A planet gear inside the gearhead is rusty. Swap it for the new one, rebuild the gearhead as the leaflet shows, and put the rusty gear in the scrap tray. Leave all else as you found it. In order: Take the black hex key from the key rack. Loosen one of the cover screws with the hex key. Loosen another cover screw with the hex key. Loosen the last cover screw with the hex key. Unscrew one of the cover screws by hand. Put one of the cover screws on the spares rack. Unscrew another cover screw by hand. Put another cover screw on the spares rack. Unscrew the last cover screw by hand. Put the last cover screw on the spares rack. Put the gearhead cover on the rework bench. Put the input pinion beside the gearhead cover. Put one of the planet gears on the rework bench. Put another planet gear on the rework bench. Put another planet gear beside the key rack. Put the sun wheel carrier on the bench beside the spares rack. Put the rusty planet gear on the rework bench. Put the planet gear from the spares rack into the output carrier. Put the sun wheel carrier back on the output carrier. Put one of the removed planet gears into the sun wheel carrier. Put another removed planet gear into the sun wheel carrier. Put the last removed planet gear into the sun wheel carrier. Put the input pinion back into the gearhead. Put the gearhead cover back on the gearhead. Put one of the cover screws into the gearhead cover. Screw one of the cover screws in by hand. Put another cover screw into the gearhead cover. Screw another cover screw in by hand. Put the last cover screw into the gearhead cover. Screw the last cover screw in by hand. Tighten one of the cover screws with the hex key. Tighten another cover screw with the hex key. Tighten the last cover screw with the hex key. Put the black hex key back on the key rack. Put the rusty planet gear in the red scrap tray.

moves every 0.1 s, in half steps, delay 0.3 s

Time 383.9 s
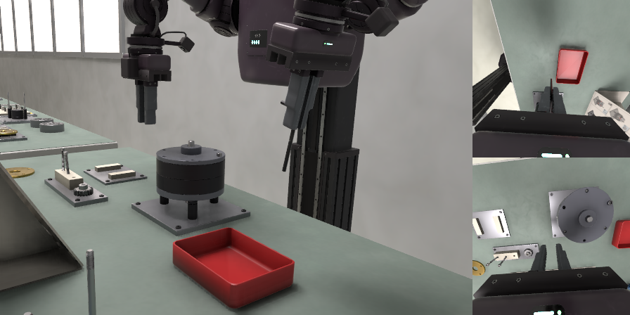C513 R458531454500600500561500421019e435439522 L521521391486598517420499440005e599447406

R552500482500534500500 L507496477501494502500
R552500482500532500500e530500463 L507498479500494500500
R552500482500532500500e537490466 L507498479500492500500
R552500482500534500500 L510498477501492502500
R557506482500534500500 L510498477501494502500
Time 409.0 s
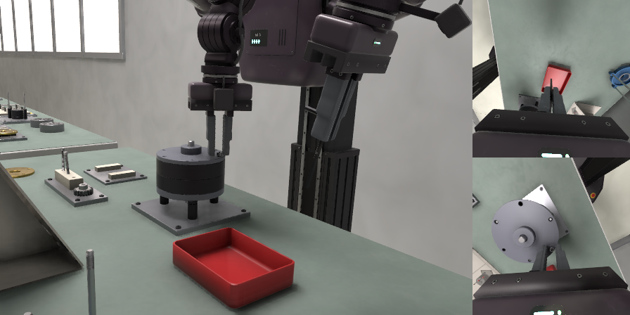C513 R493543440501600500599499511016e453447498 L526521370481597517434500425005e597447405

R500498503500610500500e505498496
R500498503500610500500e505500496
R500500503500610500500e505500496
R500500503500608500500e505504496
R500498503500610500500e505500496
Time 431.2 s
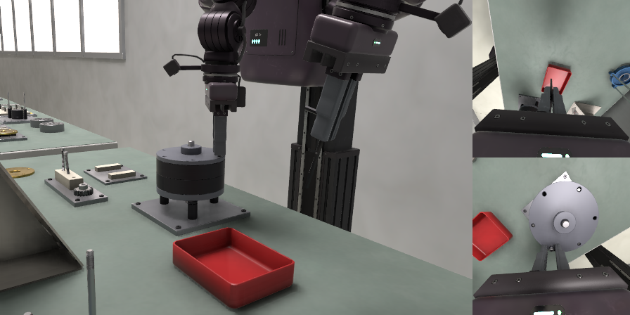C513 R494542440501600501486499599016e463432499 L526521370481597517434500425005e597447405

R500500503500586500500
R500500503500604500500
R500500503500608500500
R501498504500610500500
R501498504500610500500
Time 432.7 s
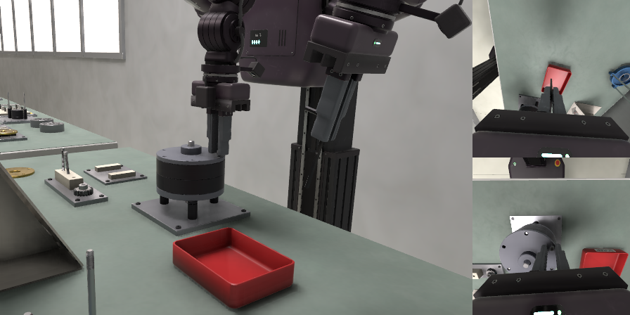C513 R493542441500600500562500422016e453448498 L526521370481597517434500425005e597447405

R500498503500608500500e505502496
R501498504500610500500e503506495
R501498504500610500500e502508496
R501498504500610500500e505500496
R500500503500610500500e505502496
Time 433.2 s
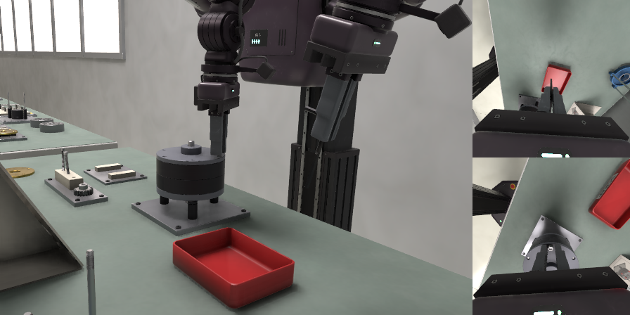C513 R493542441500600500464500407016e453447498 L526521370481597517434500425005e597447405

R500498503500610500500e506500495
R501498504500580500500
R501498504500536500500
hold
R500498503500500500495
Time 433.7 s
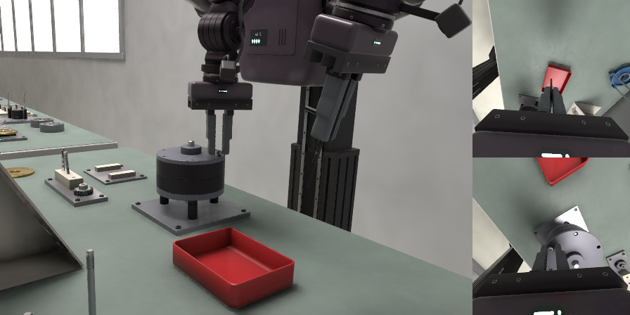C513 R493542441500600500402500482016e453448498 L526521370481597517434500425005e597447405

hold
R501498502500498500495
hold
R500498503498500501497
hold
R497500502500500500500
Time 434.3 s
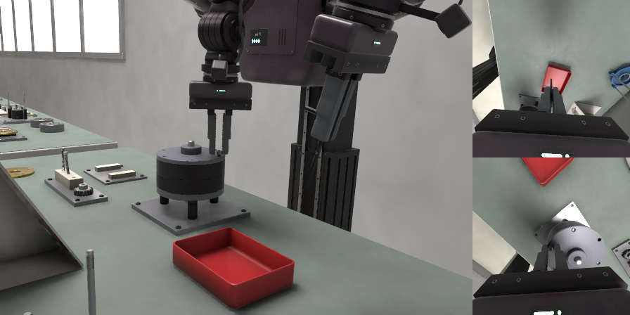C513 R494542441500600500401500490011e452448498 L526521370481597517434500425005e597447405

R497500502500472500500
R497500502500426500497e514476499
R497500502500398500500
R497500502498390501500
R497500502498388501500e522466498
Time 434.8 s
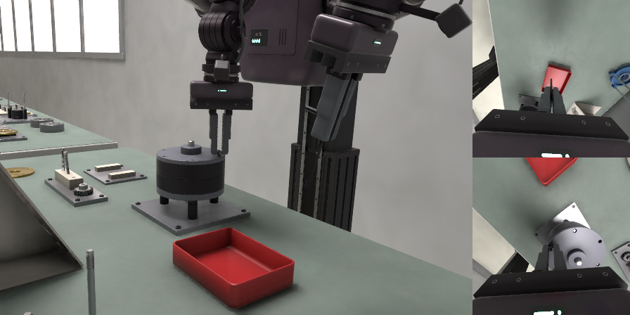C513 R494542441500600500402500482009e453448498 L526521370480597517434500425005e597447405

R497500502498388501500
R498500504498388501500
R498500504498390501500e530468499
R498500504498390501500
R498500504498390501500e523482497
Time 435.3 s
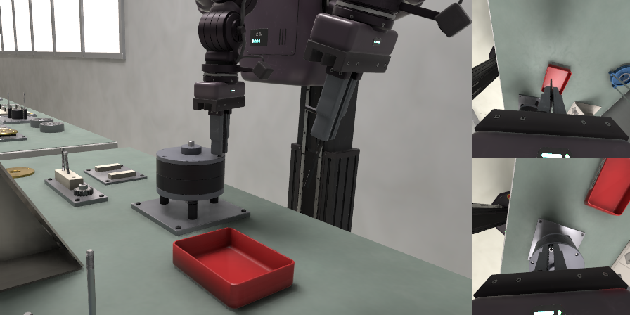C513 R494542441501600500463500407009e457439498 L526520370481597517434500425005e597446405

R498500504501388502500e512496496
R498500504501388502500e509500495
R498500504500390500500e505500496
R498500504498390501500e500502497
R498500504498392501500e500504497
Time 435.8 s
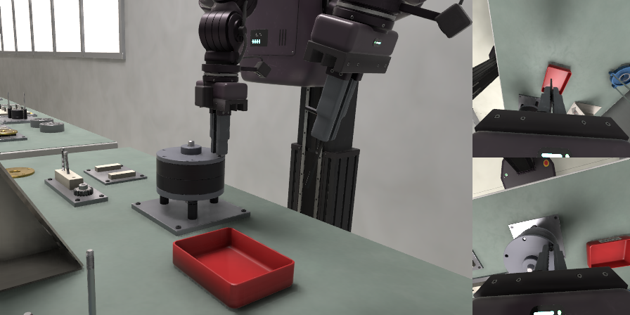C513 R493542440500600500562500422009e462433499 L526521370480597517434500425005e597447405

R498500504500392500500e503502498
R498500504500390500500e505502496
R498500504500390500500e503504498
R498500504500390500500e503504498
R498500504500390500500e505502496
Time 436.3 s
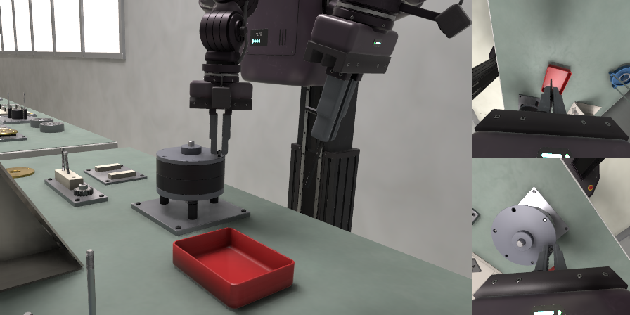C513 R494542440500600500599500515009e462432499 L526521370481597517434500425005e597447405

R498500504500390500500e505500496
R498500504500390500500e503504495
R498500504500410500500
R498500504500440500500e505502496
R498500504500468500500
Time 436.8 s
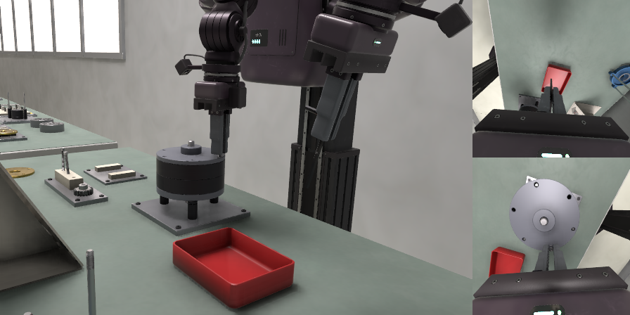C513 R494542440500600500546500589009e463432499 L526521370480597517434500425005e597447405

hold
hold
R498500504500500503495
R497498502
R497496502500502500500
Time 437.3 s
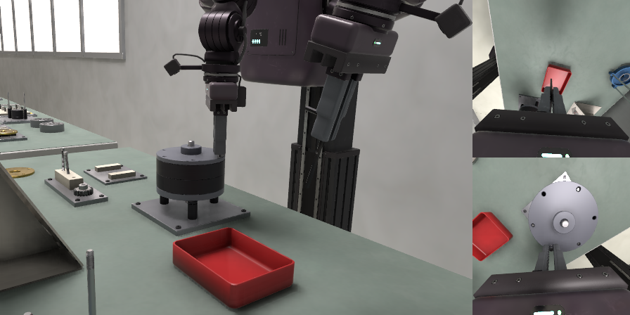C513 R494542440501600500486500599009e463431499 L526521370481597517434500425005e597447405

R498494504
R498492504
hold
R500494503
R500492503
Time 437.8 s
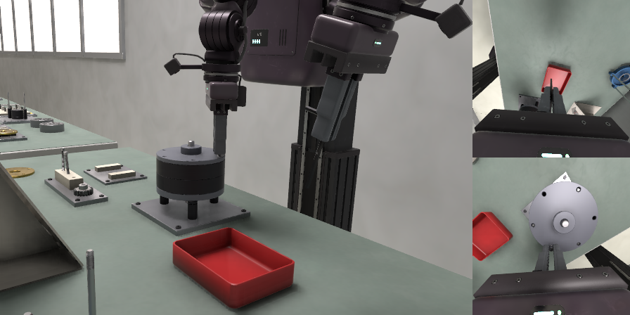C513 R494542440501600500486500599009e463431499 L526521370481597517434500425005e597447405

R500492503
hold
hold
R500496503
R501490504
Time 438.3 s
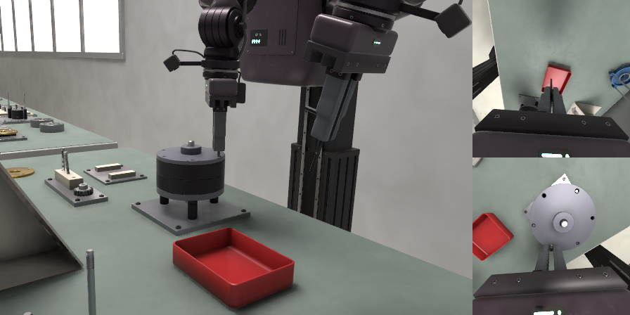C513 R493540440500600500487500599009e463430499 L526521370481597517434500425005e597447405

R501484504
R501474504
R501466504
R502462503
R501462504
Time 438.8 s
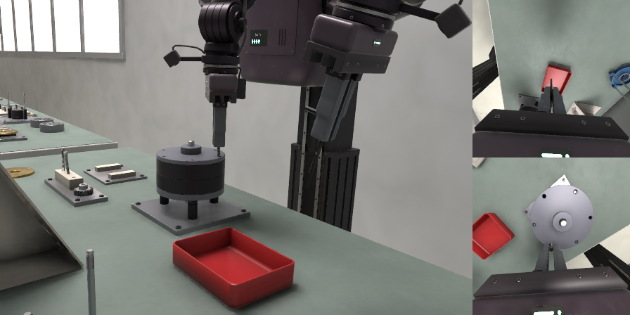C513 R493538440500600500487500599009e463429500 L526521370481597517434500425005e597447405

R501462504
R501464504
R500464503
R500462503500502500500
R494460505500512500500
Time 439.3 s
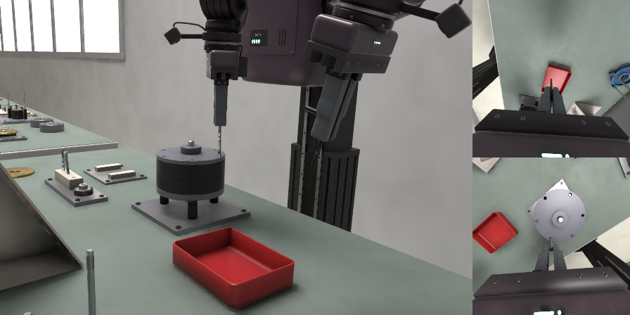C513 R494528441500600500487500599009e463424504 L526521370481597517434500425005e597447405

R485462510500522500500
R476466514500530500500
R467470516500534500500
R455482521500534500500
R445494524500532500500
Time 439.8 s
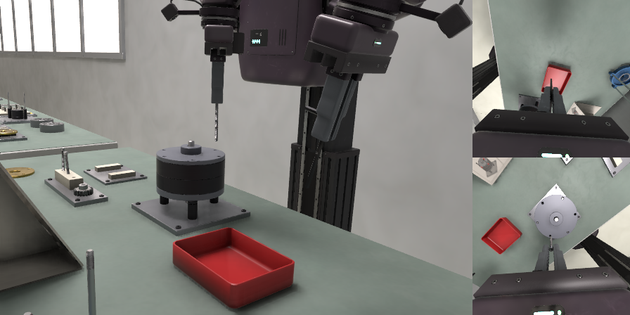C513 R491518441500600500499500600009e463420508 L526521370480597517434500425005e597447405

R438500529501534502500
R438500529501534502500
R440500527498534501500
R439498526498534501500
R440500527500532500500
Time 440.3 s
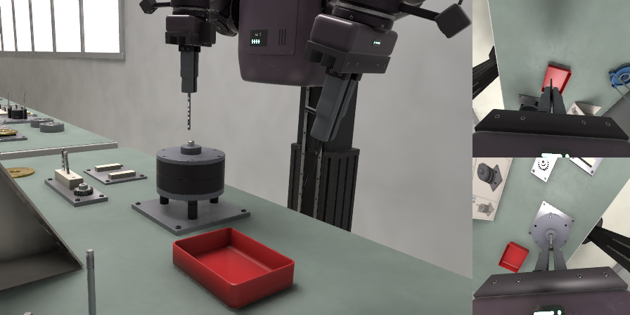C513 R479515446500600500528500596009e455419515 L526521370481597517434500425005e597447405

R440502527500532500500
R436508528500534500500
R433514528500534500500
R427522530500534500500
R425530532498534501500
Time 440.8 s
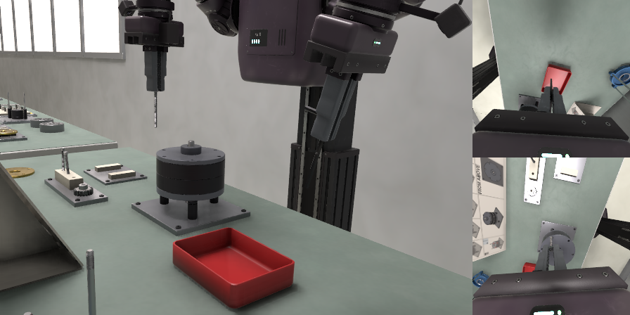C513 R462515453500600500556500583009e445421524 L526521370481597517434500425005e597447405

R427534533498534501500
R427534533501534502500
R428534532501534502500
R428536532498532501500
R427536533498532501500
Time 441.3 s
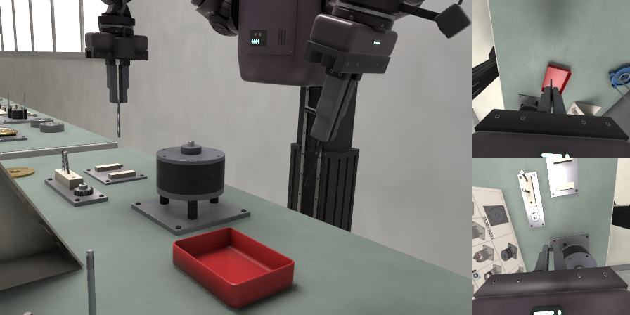C513 R440523461500600500582500557009e437426532 L526521370481597517434500425005e597447405

R427534533500534500500
R431532532500532500500e474544516
R440534527500526500500
R465534517500516500500
R491532507
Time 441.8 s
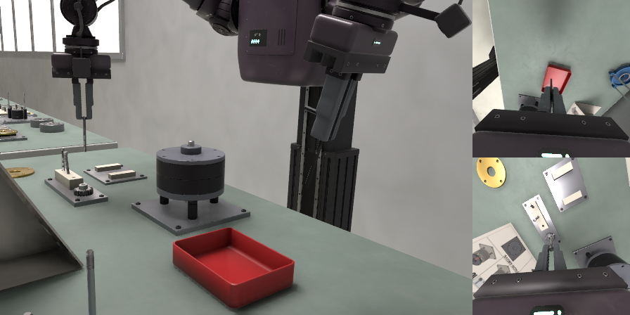C513 R419533469500600500596500528009e430434538 L526521370481597517434500425005e597447405

R502530503
R504530502
R501526502e492528493
R500518503
R498508504
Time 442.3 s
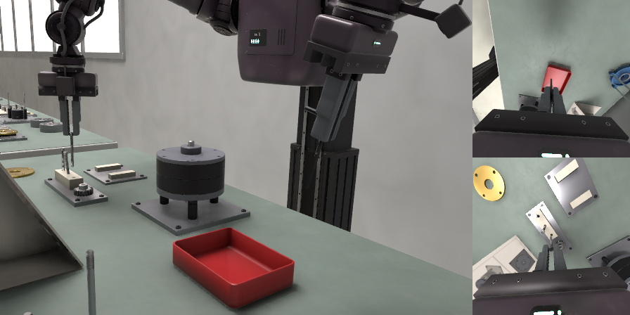C513 R413542471500600501598500519009e426442539 L526521370481597517434500425005e597447405

hold
hold
hold
hold
R501500502
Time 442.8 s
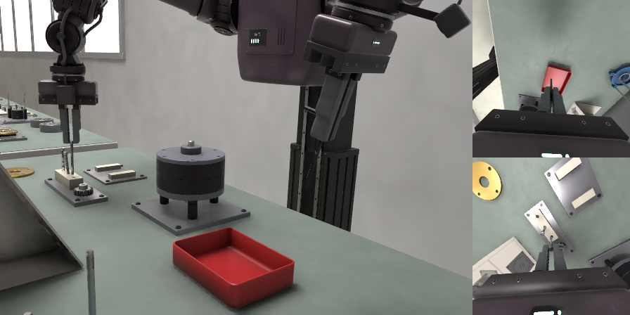C513 R413546471500600500598500519009e425445539 L526521370481597517434500425005e597447405

R501502502
R504504502
R504504502
R504506502
hold
R501504504
